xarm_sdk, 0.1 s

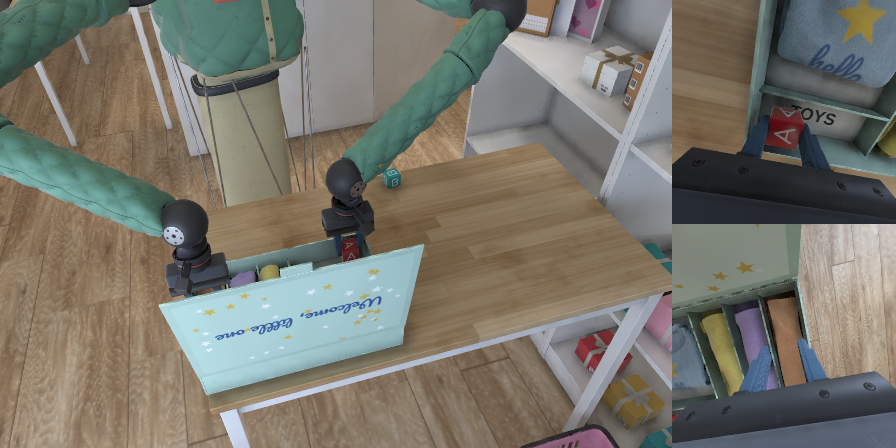R 788 -330 127, 22 -3 -97, -15 -99 0, 38. L 692 21 60, 0 0 -100, -16 -99 0, 39. Base. Camera 1492 -335 962, -67 28 -68, 42 91 -4
right.set_servo_cartesian([788.1, -329.6, 126.6, -179.9, -12.9, -8.9])
right.set_gripper_position(294)
left.set_servo_cartesian([692.2, 21.4, 60.3, -180.0, 0.3, -9.1])
left.set_gripper_position(301)
base.move(0.0, 0.0, 0.0)

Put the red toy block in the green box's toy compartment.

right.set_servo_cartesian([788.3, -329.9, 126.3, -179.9, -13.0, -8.9])
left.set_servo_cartesian([693.2, 20.5, 41.0, -179.9, 0.1, -9.1])
left.set_gripper_position(236)
base.move(0.0, 0.1, 0.0)
